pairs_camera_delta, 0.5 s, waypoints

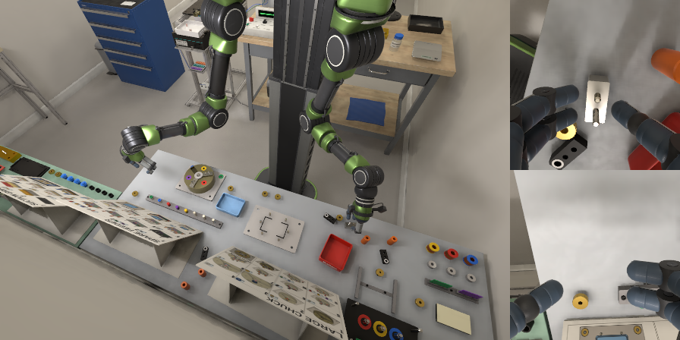R -495 -4 1084, 5 57 82, 94 26 -23, 50, tips 0 -34 131, 12 33 132, -12 33 132. L 387 208 961, 5 57 82, -8 82 -57, 29, tips 0 23 145, 12 -22 146, -12 -23 147. Base. Camera 1808, -4 -58 -81

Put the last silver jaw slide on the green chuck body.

R: grip=+1 thumb thumb_x=+0 thumb_y=+0 thumb_z=+0 index index_x=+0 index_y=+0 index_z=+0 middle middle_x=+0 middle_y=+1 middle_z=+0 | L: position x=+1 y=+8 z=+11 rotation rx=+0.1 ry=+0.2 rz=+0.9 grip=+1 thumb thumb_x=+0 thumb_y=+0 thumb_z=+0 index index_x=+0 index_y=+0 index_z=+0 middle middle_x=+0 middle_y=+0 middle_z=+0 | base forward=+0 left=+0 turn_left=+0.0
